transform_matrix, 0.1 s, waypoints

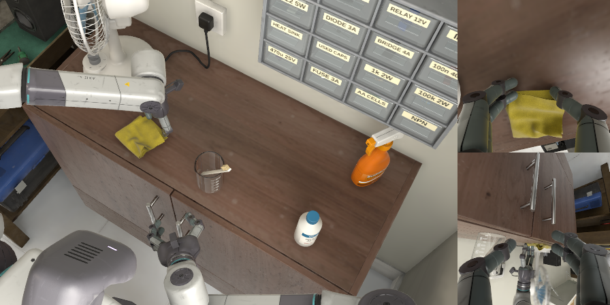R 406 111 826, 57 59 -57, -77 63 -13, 55, tips 0 -37 145, 12 36 146, -12 36 147. L 617 310 818, 2 3 -100, -42 -91 -4, 50, tips 0 34 145, 12 -33 147, -12 -33 147. Camera 118 -215 1950, 41 25 -88, 53 -85 1
right matrix: -0.284 -0.769 0.573 0.406 -0.511 0.627 0.588 0.111 -0.811 -0.126 -0.571 0.826; gripper: 0.055; thumb: 0.000 -0.037 0.145; index: 0.012 0.036 0.146; middle: -0.012 0.036 0.147
left matrix: 0.907 -0.422 0.016 0.617 -0.422 -0.906 0.035 0.310 0.000 -0.038 -0.999 0.818; gripper: 0.050; thumb: 0.000 0.034 0.145; index: 0.012 -0.033 0.147; middle: -0.012 -0.033 0.147

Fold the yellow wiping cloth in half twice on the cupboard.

right matrix: -0.280 -0.766 0.579 0.406 -0.513 0.629 0.584 0.111 -0.812 -0.133 -0.569 0.826; gripper: 0.056
left matrix: 0.907 -0.422 0.009 0.616 -0.422 -0.906 0.042 0.311 -0.010 -0.041 -0.999 0.814; gripper: 0.052; thumb: 0.000 0.034 0.146; index: 0.012 -0.034 0.147; middle: -0.012 -0.034 0.147
